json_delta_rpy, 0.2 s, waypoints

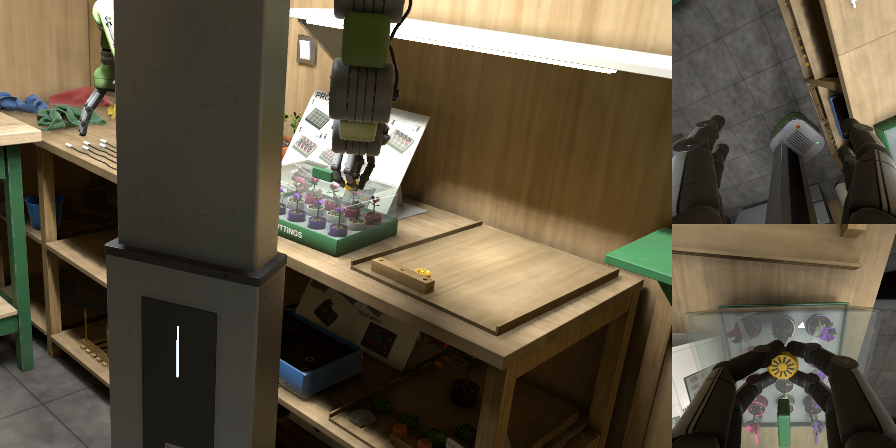R 481 -76 979, 1 0 -100, -94 35 -1, 2, tips 20 -7 144, 18 11 145, -18 12 145, -18 -15 145. L 333 462 1059, 0 0 -100, 64 -77 0, 126, tips 18 74 147, 18 -74 147, -18 -74 147, -18 74 147. Base. Camera -1144 -560 1473, 90 29 -33, 33 -94 8

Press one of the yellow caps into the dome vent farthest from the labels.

{"right": {"position": {"x": -2.4, "y": 0.1, "z": -3.1}, "rotation": {"roll": -0.5, "pitch": 0.8, "yaw": 0.0}, "grip": 0.00, "thumb": {"thumb_x": -1.4, "thumb_y": 11.4, "thumb_z": -6.8}, "index": {"index_x": 0.0, "index_y": -22.2, "index_z": -11.6}, "middle": {"middle_x": 0.0, "middle_y": -22.2, "middle_z": -10.8}, "ring": {"ring_x": 0.0, "ring_y": 25.4, "ring_z": -11.8}}, "left": {"position": {"x": 0.1, "y": -0.7, "z": 0.3}, "rotation": {"roll": 0.2, "pitch": 0.1, "yaw": -0.4}}, "base": {"forward": 0.2, "left": -0.7, "turn_left": 0.0}}
